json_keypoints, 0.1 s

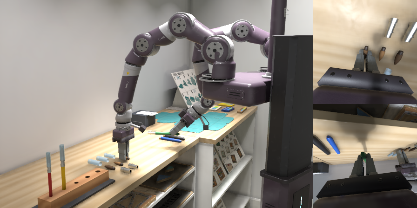R 392 94 942, 54 45 -71, -64 77 0, 12. L 406 372 883, 0 0 -100, -33 94 0, 12. Base. Camera -739 1174 1396, 74 -64 -20, -65 -76 0
{"right": {"points": [327.4, 39.8, 1027.5, 402.6, 81.6, 942.4, 381.9, 106.3, 942.3]}, "left": {"points": [405.2, 372.2, 1003.3, 400.3, 386.8, 883.2, 410.8, 356.8, 883.4]}, "base": [0.0, 0.0, 0.000]}

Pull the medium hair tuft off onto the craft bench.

{"right": {"points": [327.0, 39.9, 1027.6, 398.4, 86.5, 942.5, 385.5, 101.8, 942.4]}, "left": {"points": [404.4, 372.1, 996.1, 400.3, 385.1, 876.0, 409.7, 358.3, 876.2]}, "base": [-0.1, 0.1, 0.000]}
